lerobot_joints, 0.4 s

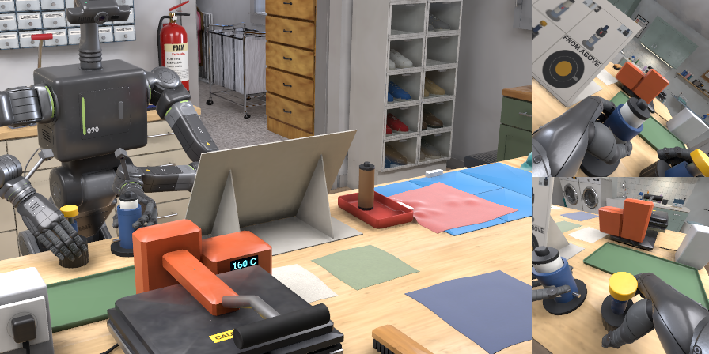R joints 110 78 -120 111 85 -29 46, 484 -300 893, 2 50 -87, 100 -5 0, 88, tips 15 -5 124, 21 97 126, 4 98 126, -12 99 122, -28 99 105. L joints 53 6 -80 100 -23 -70 154, 504 -167 907, 51 -81 -28, -85 -53 -1, 40, tips 15 -20 124, 21 -74 125, 5 -77 125, -12 -80 121, -27 -88 110. Torso joints 247. Base. Camera 1957 -902 1539, -74 59 -31, 62 78 0
{"right_j1.pos": 110.0, "right_j2.pos": 78.3, "right_j3.pos": -119.9, "right_j4.pos": 110.9, "right_j5.pos": 85.5, "right_j6.pos": -29.2, "right_j7.pos": 46.5, "right_grip.pos": 91, "right_thumb_x.pos": 14.8, "right_thumb_y.pos": -4.9, "right_thumb_z.pos": 124.5, "right_index_x.pos": 21.2, "right_index_y.pos": 97.5, "right_index_z.pos": 125.5, "right_middle_x.pos": 4.1, "right_middle_y.pos": 97.8, "right_middle_z.pos": 125.6, "right_ring_x.pos": -12.2, "right_ring_y.pos": 98.6, "right_ring_z.pos": 121.9, "right_little_x.pos": -27.8, "right_little_y.pos": 99.0, "right_little_z.pos": 105.2, "left_j1.pos": 52.7, "left_j2.pos": 6.4, "left_j3.pos": -79.9, "left_j4.pos": 100.5, "left_j5.pos": -23.0, "left_j6.pos": -70.1, "left_j7.pos": 153.7, "left_grip.pos": 42, "left_thumb_x.pos": 15.3, "left_thumb_y.pos": -20.4, "left_thumb_z.pos": 124.0, "left_index_x.pos": 21.4, "left_index_y.pos": -73.8, "left_index_z.pos": 125.3, "left_middle_x.pos": 4.7, "left_middle_y.pos": -77.0, "left_middle_z.pos": 124.8, "left_ring_x.pos": -12.2, "left_ring_y.pos": -80.1, "left_ring_z.pos": 121.4, "left_little_x.pos": -27.2, "left_little_y.pos": -87.5, "left_little_z.pos": 109.7, "t1.pos": 246.7, "forward.pos": 0.0, "left.pos": 0.0, "turn_left.pos": 0.0}

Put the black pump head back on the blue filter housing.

{"right_j1.pos": 110.0, "right_j2.pos": 77.8, "right_j3.pos": -121.2, "right_j4.pos": 110.9, "right_j5.pos": 83.9, "right_j6.pos": -27.8, "right_j7.pos": 48.0, "right_grip.pos": 91, "right_thumb_x.pos": 14.8, "right_thumb_y.pos": -3.9, "right_thumb_z.pos": 124.5, "right_index_x.pos": 21.1, "right_index_y.pos": 96.6, "right_index_z.pos": 125.5, "right_middle_x.pos": 4.1, "right_middle_y.pos": 96.9, "right_middle_z.pos": 125.6, "right_ring_x.pos": -12.2, "right_ring_y.pos": 97.7, "right_ring_z.pos": 121.9, "right_little_x.pos": -27.7, "right_little_y.pos": 98.0, "right_little_z.pos": 105.7, "left_j1.pos": 52.5, "left_j2.pos": 6.5, "left_j3.pos": -80.0, "left_j4.pos": 100.4, "left_j5.pos": -23.0, "left_j6.pos": -70.1, "left_j7.pos": 153.8, "left_grip.pos": 27, "left_thumb_x.pos": 13.7, "left_thumb_y.pos": -55.4, "left_thumb_z.pos": 112.0, "left_index_x.pos": 20.2, "left_index_y.pos": -52.5, "left_index_z.pos": 119.3, "left_middle_x.pos": 4.8, "left_middle_y.pos": -65.2, "left_middle_z.pos": 121.8, "left_ring_x.pos": -12.6, "left_ring_y.pos": -74.7, "left_ring_z.pos": 120.5, "left_little_x.pos": -27.4, "left_little_y.pos": -88.6, "left_little_z.pos": 109.7, "t1.pos": 246.6, "forward.pos": 0.0, "left.pos": 0.0, "turn_left.pos": 0.0}
